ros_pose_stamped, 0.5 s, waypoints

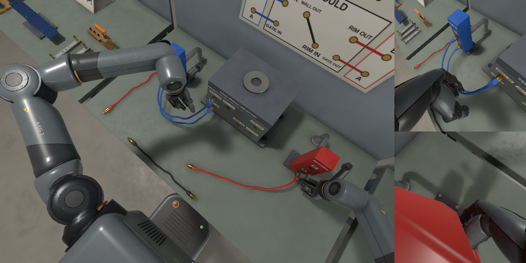R 589 -259 66, 14 70 -70, 2 -71 -71, 11, tips 15 34 123, 25 62 124, 6 61 124, -14 43 56. L 494 244 215, 2 -54 -84, -14 -83 54, 30, tips 17 -23 123, 26 -70 124, 6 -70 124, -13 -40 67. Base. Camera 250 6 871, 27 22 -94, 63 -78 0
right_pose: {position: {x: 0.5889, y: -0.2589, z: 0.0661}, orientation: {x: -0.921, y: 0.017, z: -0.071, w: 0.382}}
right_gripper: {position: 0.0111}
right_thumb: {thumb_x: 0.0154, thumb_y: 0.0340, thumb_z: 0.1233}
right_index: {index_x: 0.0249, index_y: 0.0620, index_z: 0.1245}
right_middle: {middle_x: 0.0056, middle_y: 0.0611, middle_z: 0.1242}
right_ring: {ring_x: -0.0136, ring_y: 0.0432, ring_z: 0.0561}
left_pose: {position: {x: 0.4942, y: 0.2440, z: 0.2150}, orientation: {x: 0.957, y: -0.062, z: 0.030, w: 0.282}}
left_gripper: {position: 0.0302}
left_thumb: {thumb_x: 0.0170, thumb_y: -0.0235, thumb_z: 0.1234}
left_index: {index_x: 0.0257, index_y: -0.0703, index_z: 0.1243}
left_middle: {middle_x: 0.0056, middle_y: -0.0701, middle_z: 0.1243}
left_ring: {ring_x: -0.0131, ring_y: -0.0399, ring_z: 0.0667}
base: {forward: 0.0000, left: 0.0000, turn_left: 0.000}

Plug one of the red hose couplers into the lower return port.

right_pose: {position: {x: 0.5889, y: -0.2579, z: 0.0670}, orientation: {x: -0.920, y: 0.015, z: -0.074, w: 0.383}}
right_gripper: {position: 0.0004}
right_thumb: {thumb_x: 0.0221, thumb_y: 0.0695, thumb_z: 0.1055}
right_index: {index_x: 0.0229, index_y: 0.0412, index_z: 0.1155}
right_middle: {middle_x: 0.0056, middle_y: 0.0439, middle_z: 0.1162}
right_ring: {ring_x: -0.0134, ring_y: 0.0427, ring_z: 0.0563}
left_pose: {position: {x: 0.4954, y: 0.2443, z: 0.2143}, orientation: {x: 0.957, y: -0.062, z: 0.029, w: 0.282}}
left_gripper: {position: 0.0299}
left_thumb: {thumb_x: 0.0169, thumb_y: -0.0238, thumb_z: 0.1235}
left_index: {index_x: 0.0253, index_y: -0.0710, index_z: 0.1244}
left_middle: {middle_x: 0.0056, middle_y: -0.0700, middle_z: 0.1243}
left_ring: {ring_x: -0.0132, ring_y: -0.0399, ring_z: 0.0668}
base: {forward: 0.0001, left: 0.0000, turn_left: 0.000}
